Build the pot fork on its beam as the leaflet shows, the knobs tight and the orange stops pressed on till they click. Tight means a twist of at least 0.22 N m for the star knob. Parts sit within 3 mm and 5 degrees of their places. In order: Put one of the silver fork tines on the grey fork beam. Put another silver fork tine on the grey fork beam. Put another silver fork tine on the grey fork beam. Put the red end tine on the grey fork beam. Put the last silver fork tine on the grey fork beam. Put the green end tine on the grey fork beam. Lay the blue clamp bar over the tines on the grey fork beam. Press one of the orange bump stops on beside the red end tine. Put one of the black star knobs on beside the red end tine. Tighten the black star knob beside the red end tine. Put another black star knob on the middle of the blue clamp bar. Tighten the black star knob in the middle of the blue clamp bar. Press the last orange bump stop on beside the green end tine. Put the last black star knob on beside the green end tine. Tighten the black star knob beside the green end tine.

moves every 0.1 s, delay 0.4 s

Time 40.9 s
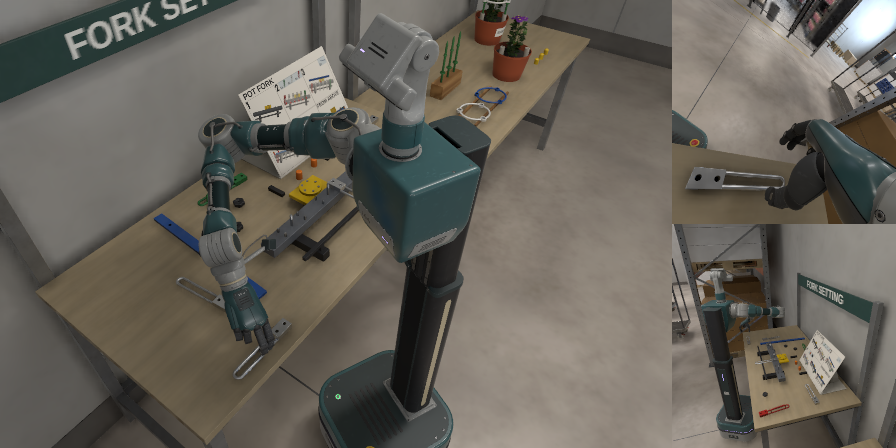C545 R453739408498600500558501418065t515507624i524587625m507587625r490540566l479539559e429677506

R509508512501461500500e495502476
R509508512500461500500e496502475
R509508512500462500500
R508508512501462501500
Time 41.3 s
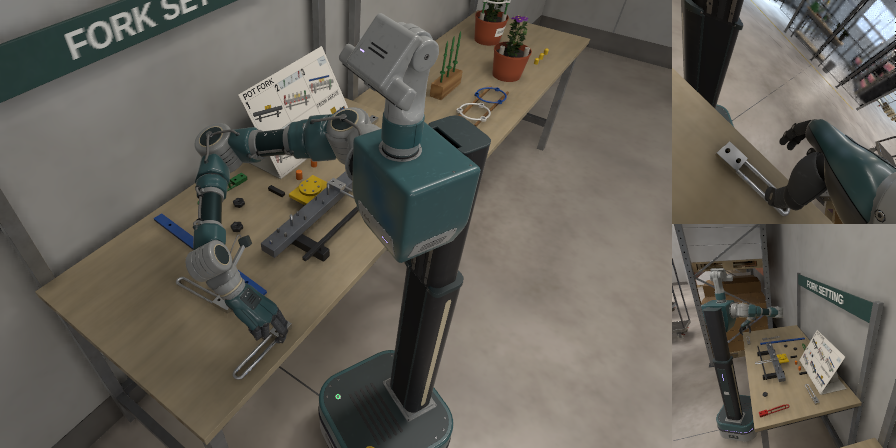C545 R456742414499600499592500462065t515507624i524587625m507587625r490540566l479539559e428679499

R508508512501462501500
R509508511501462500500
R509507511501463500500e499500476
R507506509501470501500e499498480
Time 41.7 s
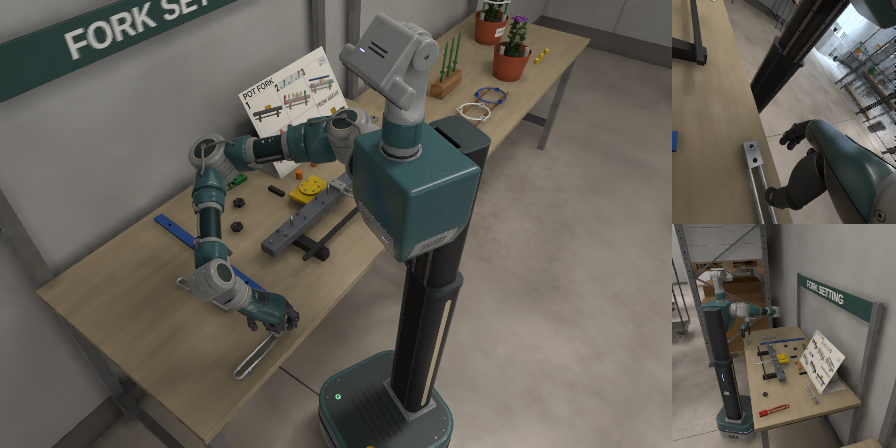C545 R459746419500600499599500517065t515507624i524587625m507587625r490540566l479539559e426680489

R505504507501479501500e499498488
R503502504500489500500
R502500501500496500500
hold
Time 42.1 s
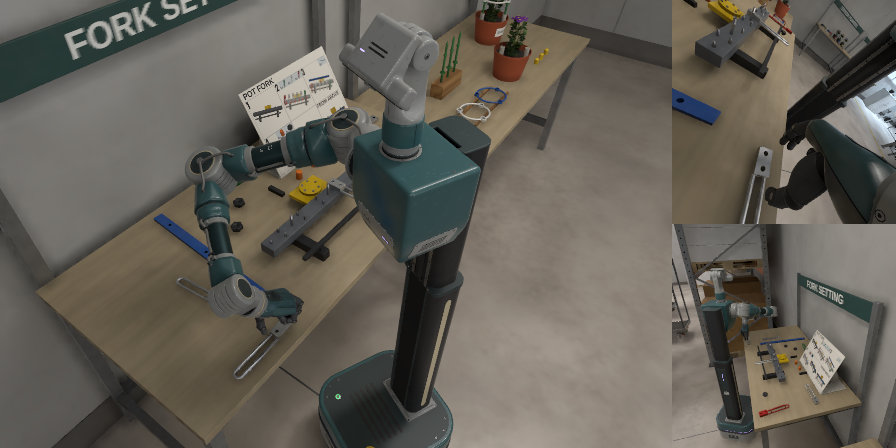C545 R462750424500600500574500567065t515507624i524587625m507587625r490540566l479539559e425682479

hold
R499508501500501500500
R497517503
R497520503500501500500
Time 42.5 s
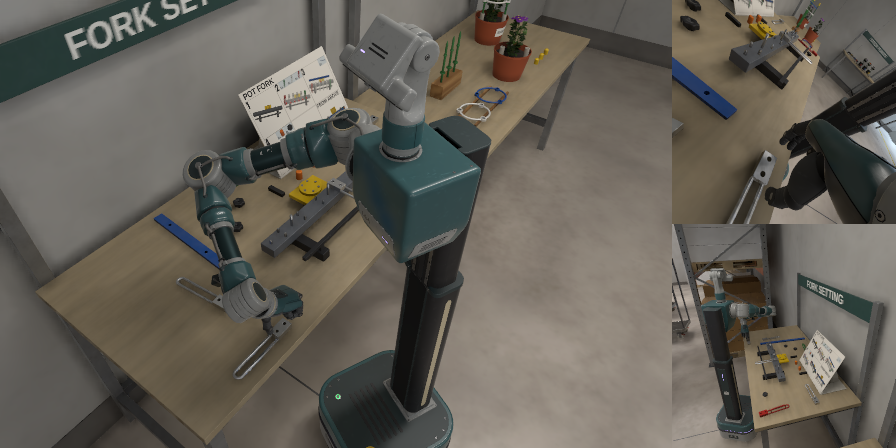C545 R463751426500600500559500581065t515507624i524587625m507587625r490540566l479539559e425681476

R500519502
R502516500
R502512500
hold
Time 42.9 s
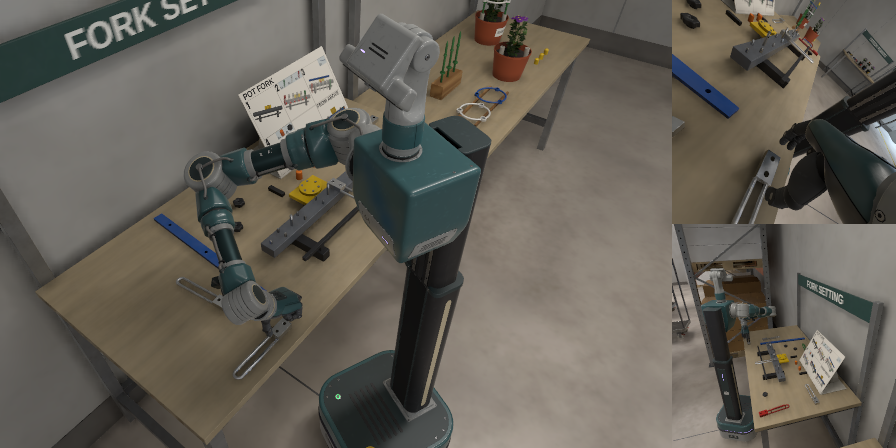C545 R462754427500600500560500580065t515507624i524587625m507587625r490540566l479539559e426683476

R501502500
hold
Rt500506500i499495500m500495500
hold
